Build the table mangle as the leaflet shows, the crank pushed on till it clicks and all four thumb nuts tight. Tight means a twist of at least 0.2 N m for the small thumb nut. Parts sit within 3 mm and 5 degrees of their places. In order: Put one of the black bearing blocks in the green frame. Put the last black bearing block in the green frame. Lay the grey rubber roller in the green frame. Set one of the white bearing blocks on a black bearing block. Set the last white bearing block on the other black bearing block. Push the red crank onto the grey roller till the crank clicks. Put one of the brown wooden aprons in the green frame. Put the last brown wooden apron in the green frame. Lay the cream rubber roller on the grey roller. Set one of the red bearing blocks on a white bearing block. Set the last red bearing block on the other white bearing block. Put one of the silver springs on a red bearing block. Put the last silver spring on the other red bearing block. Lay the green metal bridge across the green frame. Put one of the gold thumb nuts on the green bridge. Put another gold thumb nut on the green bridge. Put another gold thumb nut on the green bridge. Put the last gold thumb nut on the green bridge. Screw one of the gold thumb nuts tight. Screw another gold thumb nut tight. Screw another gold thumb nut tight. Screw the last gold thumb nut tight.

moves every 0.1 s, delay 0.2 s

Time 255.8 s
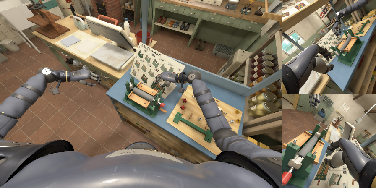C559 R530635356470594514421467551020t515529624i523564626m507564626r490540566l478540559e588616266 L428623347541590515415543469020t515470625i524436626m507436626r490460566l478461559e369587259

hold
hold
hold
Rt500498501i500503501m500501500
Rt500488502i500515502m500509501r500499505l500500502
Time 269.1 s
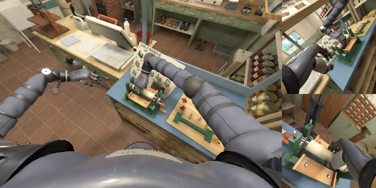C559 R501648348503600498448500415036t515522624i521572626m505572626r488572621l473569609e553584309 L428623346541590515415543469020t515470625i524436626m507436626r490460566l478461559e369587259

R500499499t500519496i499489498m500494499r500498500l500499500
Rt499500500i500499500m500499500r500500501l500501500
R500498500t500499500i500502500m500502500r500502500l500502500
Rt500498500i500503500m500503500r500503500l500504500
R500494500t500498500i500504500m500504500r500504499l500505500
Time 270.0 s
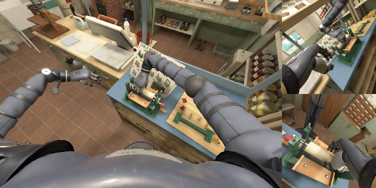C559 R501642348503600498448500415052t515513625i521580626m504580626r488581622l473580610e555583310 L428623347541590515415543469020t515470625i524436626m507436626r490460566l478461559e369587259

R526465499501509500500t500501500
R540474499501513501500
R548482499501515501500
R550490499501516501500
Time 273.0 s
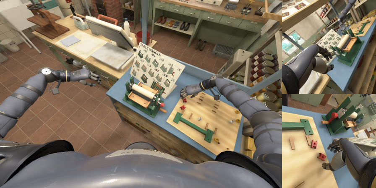C559 R586668346503600509400503496054t515512625i521581626m504581625r488582622l473584609e612591274 L428623347541590515415543469020t515470625i524436626m507436626r490460566l478461559e369587259

hold
R499508501t500505500i500495500m500495500r500495500l500496500
R499516502501501500500
R499520502t500505500i500495500r500495500
R500521501t500504500i500495500m500496500r500495500l500496500
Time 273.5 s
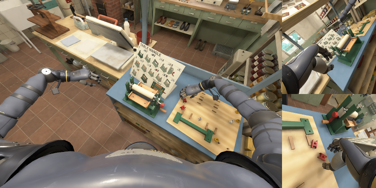C559 R586672347503600509400503497048t515515625i521578626m504578625r488579622l473581609e610592275 L428623347541590515415543469020t515470625i524436626m507436626r490460566l478461559e369587259

R500518500t500501500i500498500m499500500l500496500
R500512500t500505499i500496499m500498500r500498500
R500505500t500502500i500499500m500498500
R500501500t500503500i500498500m500499500
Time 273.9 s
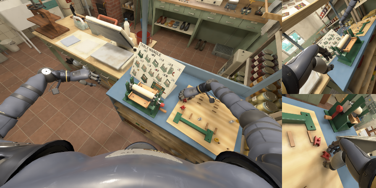C559 R586679347503600509400503497041t515519624i521574626m504576625r488574622l473576609e605596277 L428623347541590515415543469020t515470625i524436626m507436626r490460566l478461559e369587259

Rt499500500i500501500m500499500
hold
Rt500504500i500495500m500496500r500495500l500497500
Ri500495500m500495500l500496500
Rt500504500i500495500r500494500l500496500
Rt500504500i500495500m500495500r500494500l500496500
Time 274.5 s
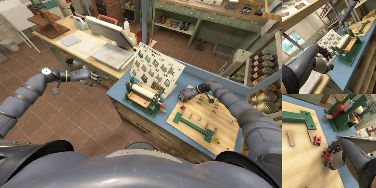C559 R586680347503600509400503497034t515522624i521571625m504572625r488572622l473575609e605596277 L428623347541590515415543469020t515470625i524436626m507436626r490460566l478461559e369587259

Rt500504500i500495500m500495500r500494500l500496500
Rt500504500i500495500r500494500l500495500
Rt500504500i500495500m500495500r500494500l500495500
Rt500501500i500497500m500495500r500494500l500495500
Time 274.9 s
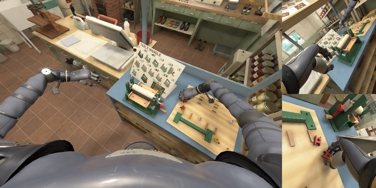C559 R586680347503600509400503497023t515527624i521565626m504566625r488564622l472570609e605596277 L428623347541590515415543469020t515470625i524436626m507436626r490460566l478461559e369587259

R500499500t500499500i500500499m500495500r500494500l500494500
R500492500t500504499i500497499m500501500r500498500l500494500
R500484500t500510498i500496499m500501500
R501478500t501513497i500494499m500500499
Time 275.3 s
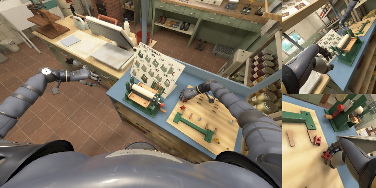C559 R585679347503600509400503497021t515526625i521563625m504562626r488557622l472563610e606595277 L428623347541590515415543469020t515470625i524436626m507436626r490460566l478461559e369587259

R500477499t501511497m500498498
R500485499i499492498m500495498r500499500l500499500
R500495500t501509498
hold
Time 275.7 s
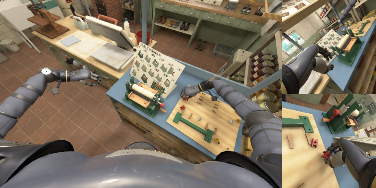C559 R585670347503599510400504497019t515530624i521563626m504564625r488558622l472560609e611592274 L428623347541590515415543469020t515470625i524436626m507436626r490460566l478461559e369587259

Rt501510498m500497499
Rr500502500l500502500
Ri500494498r501502500l500504501
Rr501502500
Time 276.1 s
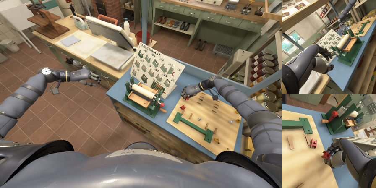C559 R586670347503600509400503497019t515529624i521562626m504563625r488557622l472559609e610592274 L428623347541590515415543469020t515470625i524436626m507436626r490460566l478461559e369587259

Rr501502500l500504501
Rr500502500l500504500
Rr500502500l500504500
Ri500495499r500502500l500505500
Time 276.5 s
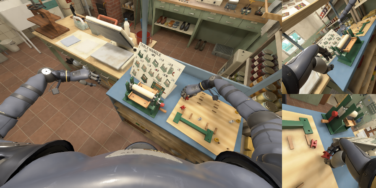C559 R586670347503600509400503497019t515529624i521562626m504563625r489560622l472564611e610592274 L428623347541590515415543469020t515470625i524436626m507436626r490460566l478461559e369587259

Rr500502500l500505500
hold
hold
R490487501500502500500
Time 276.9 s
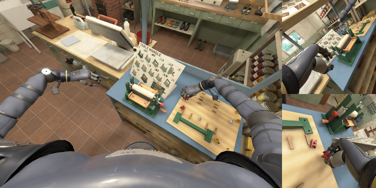C559 R586670347503600509400503497019t515530624i521563626m504564625r489562622l472570610e610592275 L428623347541590515415543469020t515470625i524436626m507436626r490460566l478461559e369587259

R479473503499503500500e509489498
R472464504499504500500e510486500
R468460505500505501500e509487500
R467458505500506501500
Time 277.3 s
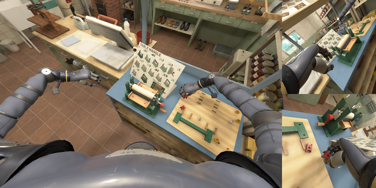C559 R578660348504600508400504501019t515530624i521563626m504564625r489562622l472571610e613588274 L428623347541590515415543469020t515470625i524436626m507436626r490460566l478461559e369587259

R467458505499506501500
R467458505499505501500
R466459505499505501500
R464461505499506501500
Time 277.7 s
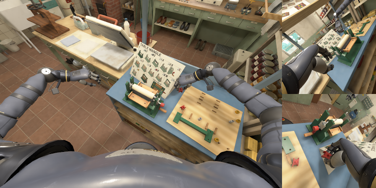C559 R563641351503600508401503510019t515530624i521563626m504564625r489562622l472571610e615583276 L428623347541590515415543469020t515470625i524436626m507436626r490460566l478461559e369586259

R461463506499506501500
R459466506499507501500
R457469507499507501500e486492521
R454473507500507501500
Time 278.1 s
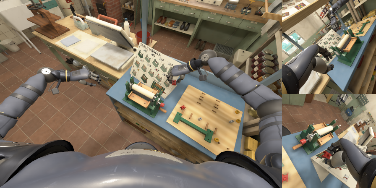C559 R546624353503600506402502519019t515530624i521563626m504564625r489562622l472571610e612580283 L428623347541590515415543469020t515470625i524436626m507436626r490460566l478461559e369586259

R452477507500508501500
R450483507499508501500
R449487508499508501500
R448494508500509502500
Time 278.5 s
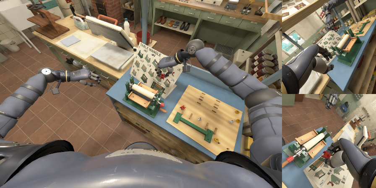C559 R525614357502600504405501531019t515530624i521563626m504564625r489562622l472571610e602579294 L428623347541590515415543469020t515470625i524436626m507436626r490460566l478461559e369587259

R448501508500509502500
R449509507499508501500
R449514507500508501500e461504517
R450518508500508501500
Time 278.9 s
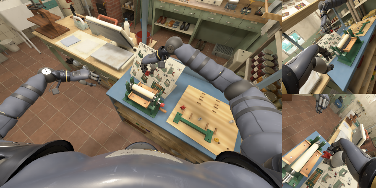C559 R502614360501600503410500543019t515530624i521563626m504564625r489562622l472571610e586580304 L428623347541590515415543469020t515470625i524436626m507436626r490460566l478461559e369587259

R453521507500508501500
R460525505500507501500
R470526504500505501500
R485524503
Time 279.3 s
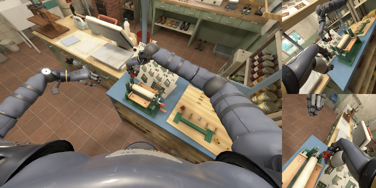C559 R481623364500600502415499553019t515530624i521563626m504564625r489562622l472571610e569583308 L428623347541590515415543469020t515470625i524436626m507436626r490460566l478461559e369586259

R497521501
R502512500
hold
hold
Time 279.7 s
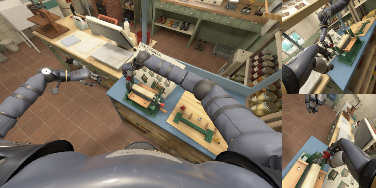C559 R477632364500600501416499555019t515530624i521563626m504564625r489562622l472571610e564587307 L428623347541590515415543469020t515470625i524436626m507436626r490460566l478461559e369586259

hold
Rr499502500l501504500
Rr500502500
Rl500505500
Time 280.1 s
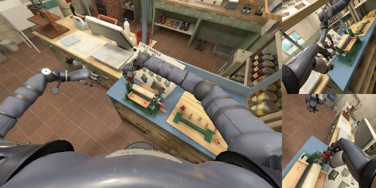C559 R477632364500600502416499555019t515530624i521563626m504564625r488563622l472571610e564587307 L428623347541590515415543469020t515470625i524436626m507436626r490460566l478461559e369586259

Rr500502500l501505500
hold
Rr500502500l501503500
Rr500502499l501503500
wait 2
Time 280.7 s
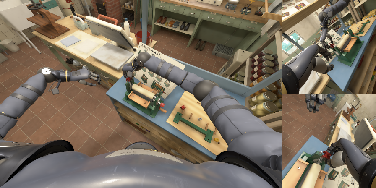C559 R477632364500600502416499555019t515530624i521563626m504564625r488567621l474580611e564587307 L428623347541590515415543469020t515470625i524436626m507436626r490460566l478461559e369586259

R501501499
R502503499501501501500
R501504499
R501505500
R500505500
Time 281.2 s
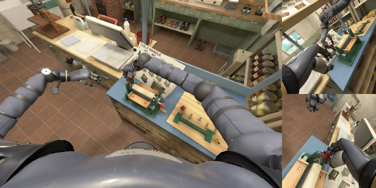C559 R477633364499600503417498555019t515530624i521563626m504564625r488567621l474581611e565588306 L428623347541590515415543469020t515470625i524436626m507436626r490460566l478461559e369586259

R500505499
hold
R500501500
hold
